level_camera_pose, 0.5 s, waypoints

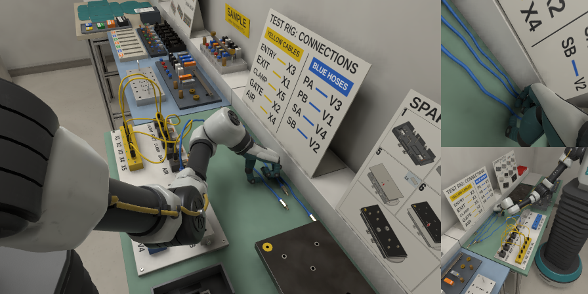R 123 629 601, 12 94 -32, 94 0 34, 9, tips 18 30 106, 18 64 108, 6 44 73, -10 40 65, -21 39 59. Base. Camera 1480, 0 64 77, 100 0 0
R531657400512594468594500534009t500500500i500500500m500500500r500500500l500500500 B500500500

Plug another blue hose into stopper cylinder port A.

R532653397512594468594500533009m500500502r500500501
